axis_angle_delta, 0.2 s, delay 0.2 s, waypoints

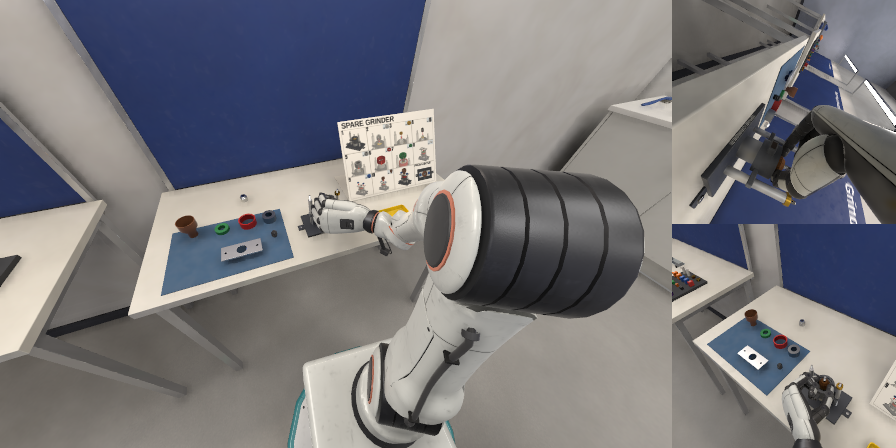R 588 29 94, 97 10 -21, -11 99 0, 13, tips 20 42 177, 22 91 178, 9 62 105, -14 57 93, -30 55 85. Camera 19 136 592, 68 -17 -72, -25 -97 0

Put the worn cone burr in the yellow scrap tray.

position: -0.1 0.0 -0.1; rotation: 0.09 0.31 -0.95 0.4; gripper: 1.9; thumb: 0.1 -0.3 -0.1; index: -0.1 0.4 0.0; middle: 0.0 0.0 0.0; ring: 0.0 0.0 0.0; little: 0.0 0.0 0.0
